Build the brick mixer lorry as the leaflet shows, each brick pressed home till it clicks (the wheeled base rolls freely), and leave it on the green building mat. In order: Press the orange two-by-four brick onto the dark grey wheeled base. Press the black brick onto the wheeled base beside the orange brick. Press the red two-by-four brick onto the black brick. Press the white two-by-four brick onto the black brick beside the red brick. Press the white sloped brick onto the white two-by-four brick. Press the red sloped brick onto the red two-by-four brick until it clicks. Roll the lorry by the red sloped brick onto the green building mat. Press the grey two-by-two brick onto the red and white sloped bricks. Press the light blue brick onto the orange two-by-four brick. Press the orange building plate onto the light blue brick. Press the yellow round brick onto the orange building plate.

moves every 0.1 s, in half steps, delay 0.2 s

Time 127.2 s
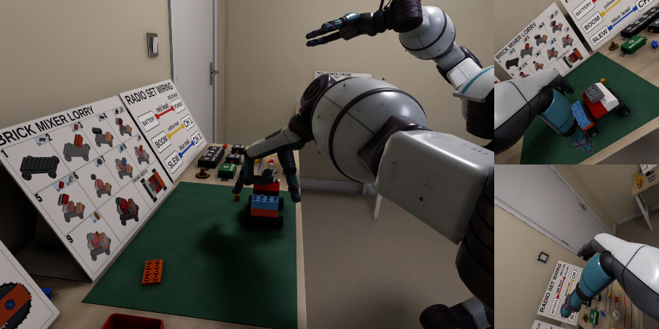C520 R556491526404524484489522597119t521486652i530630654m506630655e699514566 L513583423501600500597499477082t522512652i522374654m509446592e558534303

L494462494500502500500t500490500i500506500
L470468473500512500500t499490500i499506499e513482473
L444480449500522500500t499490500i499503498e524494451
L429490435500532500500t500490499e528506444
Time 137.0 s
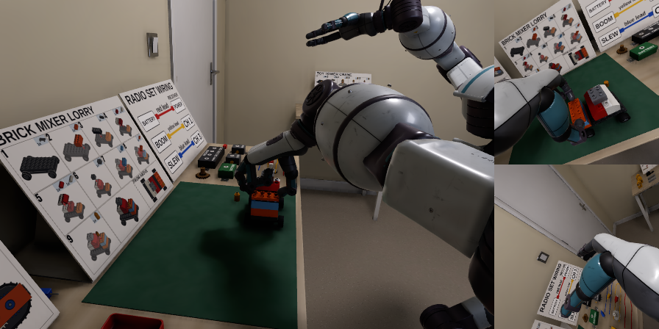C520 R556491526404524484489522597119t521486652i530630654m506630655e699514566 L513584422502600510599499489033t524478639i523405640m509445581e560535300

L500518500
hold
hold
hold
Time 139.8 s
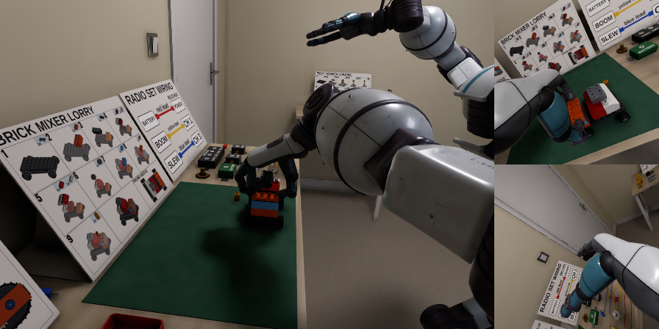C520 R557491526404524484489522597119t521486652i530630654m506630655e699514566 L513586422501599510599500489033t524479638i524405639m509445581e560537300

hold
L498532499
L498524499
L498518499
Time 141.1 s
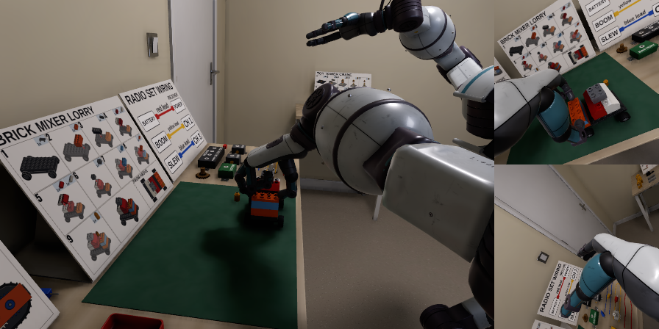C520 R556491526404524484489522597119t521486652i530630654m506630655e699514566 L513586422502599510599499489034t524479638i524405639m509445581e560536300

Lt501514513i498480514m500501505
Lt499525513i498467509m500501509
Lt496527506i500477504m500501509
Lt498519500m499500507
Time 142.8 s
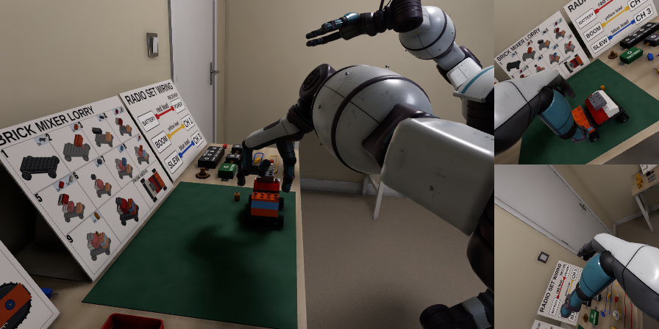C520 R556491526404524484489522597119t521486652i530630654m506630655e699514566 L511576427501600502593500463050t521488654i521390655m509446593e559529302

L484496532489556507500t500491500i500510500e493500517
L485500533490556508500t500493500i500510500e493504517
L486502531492556509500t500499500i500505500e493508517
L486502531492556509500t500498500i500505500e493512517
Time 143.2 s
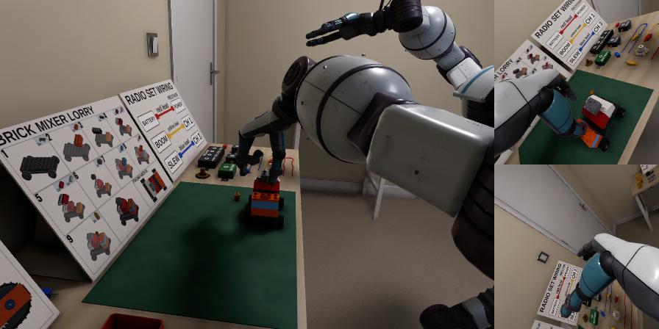C520 R556491526404524484489522597119t521486652i530630654m506630655e699514566 L507575434495600494569500427033t521478654i521403655m509446593e557528306

L486502531494556510500t500499499e492514518
L485502530496556511500t500490498i501511498m500500497e491512523
L486504529495556513500t500499500i500502500m499500500
L486506529496556514500i500499500m500500501
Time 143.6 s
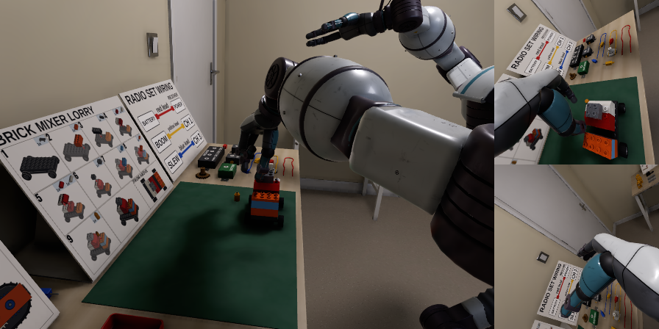C520 R556491526404524484489522597119t521486652i530630654m506630655e699514566 L504575440485599494537500407028t521475653i522409655m509445592e555530311

L487510527499556513500
L485512526499556513500
L485514526501556514500
L486518524504556514500
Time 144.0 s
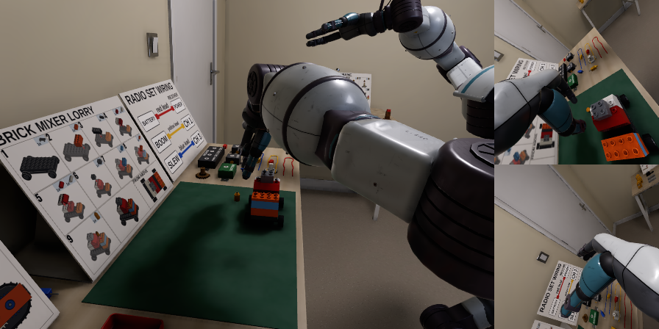C520 R556491526404524484489522597119t521486652i530630654m506630655e699514566 L501576446473596502495500400029t521476653i522408655m509446593e553537317

L488522521504554514500e493538531
L488526516504552514500
L490526513505546512500
L493536508505536507500
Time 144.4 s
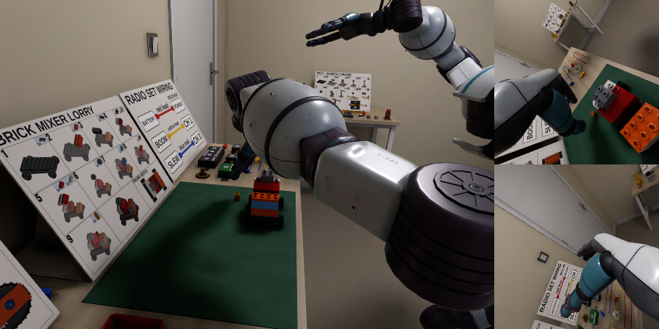C520 R556491526404524484489522597119t521486652i530630654m506630655e699514566 L498581452467593517455501411029t521476653i522408655m509446593e552546324

L494540506501526505500
L496538502501514503500
L501530503e502512501
L500518500
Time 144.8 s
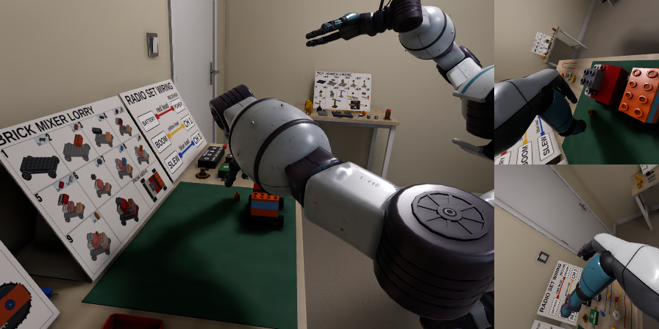C520 R556491526404524484489522597119t521486652i530630654m506630655e699514566 L497590453468591527437501422029t521476653i522408655m509446593e552554328

L500506500
L500502500
hold
hold
L501514498499500502500t500496500i500503500
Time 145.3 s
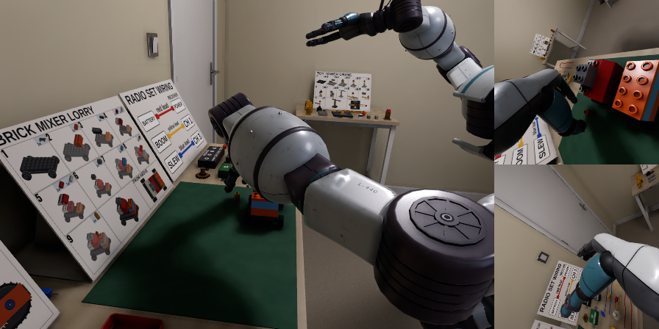C520 R556491526404524484489522597119t521486652i530630654m506630655e699514566 L497591453468591527438501422029t521476653i522408655m509446593e552555327

L499528497t500495500i500505500
L498532499t500495500
L498526499t500496500i501505500
L500522500t500496500i501505500
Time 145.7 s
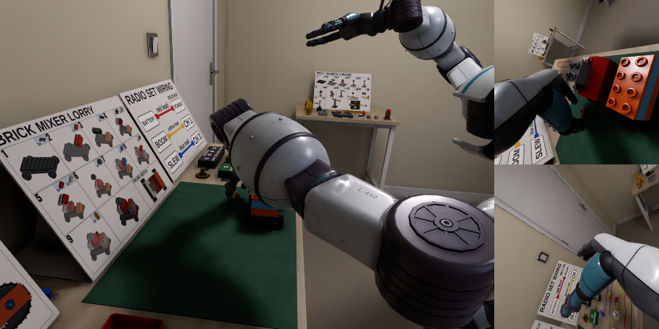C520 R556491526404524484489522597119t521486652i530630654m506630655e699514566 L496596453467591526438500422022t522471653i522412655m509446593e553557327

L500514500t500496500
L500508500t500496500i500504500
Lt500496500i500504500
Lt500496500i500504500
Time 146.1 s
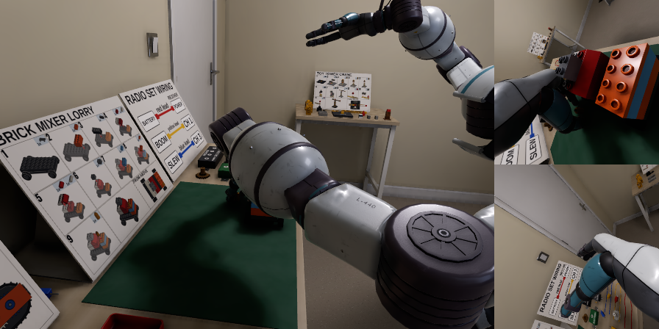C520 R556491526404524484489522597119t521486652i530630654m506630655e699514566 L496599453467591526438500422014t522466653i523418655m509446593e553559327

Lt500495500i501504500
Lt500495500i501504500
Lt499495500i500504500
Lt499495500i500504500
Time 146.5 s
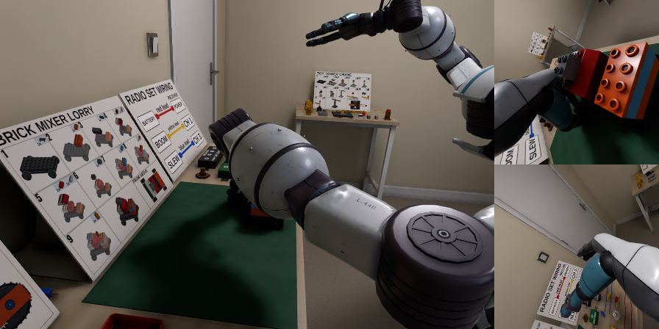C520 R556491526404524484489522597119t521486652i530630654m506630655e699514566 L496599453467591526438500422007t522461653i524422655m509446593e553559327

Lt500495500i500504500
Lt500499500i500501500
Lt501495498i501505498m500500499
Lt501489496i502511496m500501496
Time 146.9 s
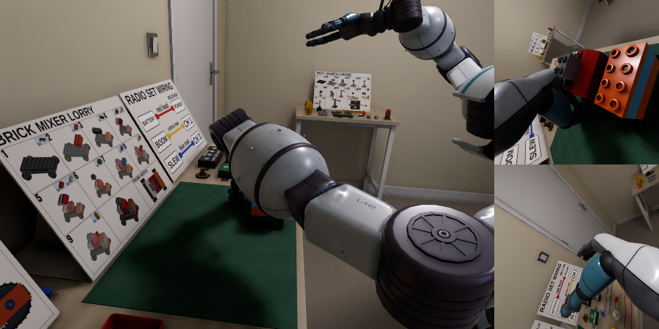C520 R556491526404524484489522597119t521486652i530630654m506630655e699514566 L496599453467591526438500422002t521458654i524425655m509446593e553559327

Lt502485495i503514495
Lm500500496
L500498500i502513496m500500496
L500494500m500500496
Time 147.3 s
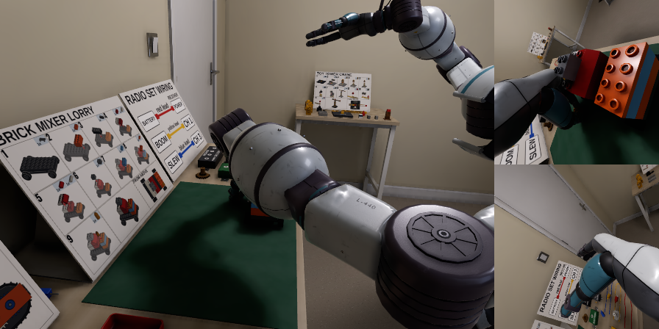C520 R556491526404524484489522597119t521486652i530630654m506630655e699514566 L496599453467591526438500422000t521456653i525426654m509446588e553559327

L500484500m500500496
L502472501500498500500e498480496
L503456499500486500500m500500496e497468485
L505446496500472500500e499460474
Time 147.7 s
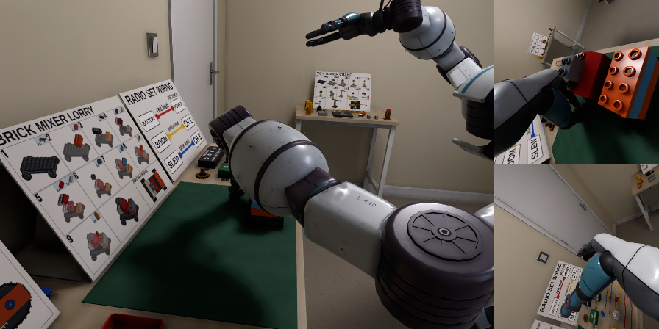C520 R556491526404524484489522597119t521486652i530630654m506630655e699514566 L497596453467591526438500422000t521456653i525426654m509446584e553557327

L508444491500460500500m500499497e503452460
L508444486500452500500e505444456
L509450480501448498500e507442456
L512452475503448499500m500499499
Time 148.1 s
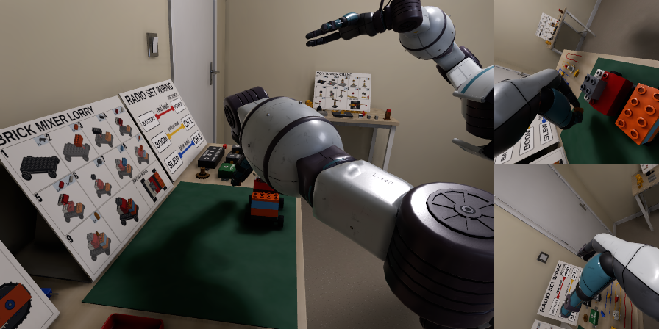C520 R556491526404524483489522597119t521486652i530630654m506630655e699514566 L497584451461591515463499407000t521456653i525426654m509445580e553547320

L516460465502448501500
L517466459500448500500
L516474456500448500500
L517480455500448500500e511460474
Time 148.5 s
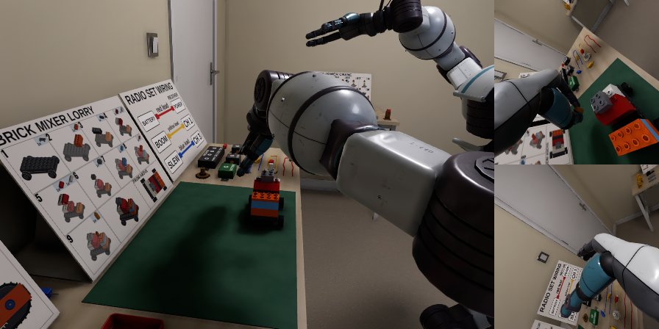C520 R556491526404524483489522597119t521486652i530630654m506630655e699514566 L501574441458591497507500400001t521456653i525426654m509444579e555535311

L518488453500448500500
L517490452500450500500
L517496455500454500500
L515502458498458499500
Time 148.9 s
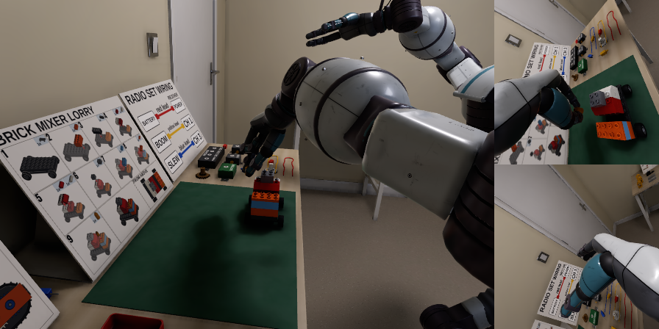C520 R556491526404524483489522597119t521486652i530630654m506630655e699514566 L504572432462591484540500408001t521456653i525426654m509444579e557529305

L513512461498466499500e504488493
L511518465498478499500
L508522479498490499500
L502524492498496499500
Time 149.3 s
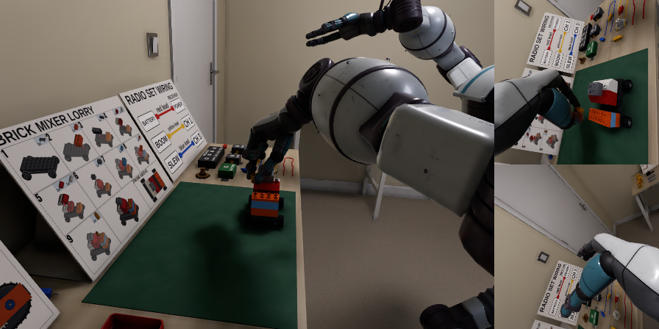C520 R556491526404524483489522597119t521486652i530630654m506630655e699514566 L507574422468591474562500421001t521456653i525426654m509444579e559527302

L500518500
hold
L500502500
L500500500t503487496
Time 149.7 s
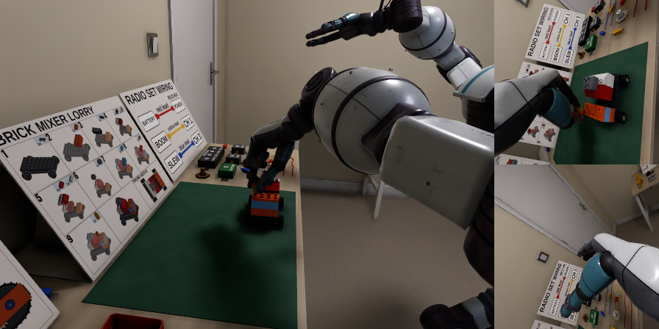C520 R556491526404524483489522597119t521486652i530630654m506630655e699514566 L507577422468591473563499422001t521456653i525426654m509444579e559529302

hold
hold
L501504498502500504500
L501506498504500505500
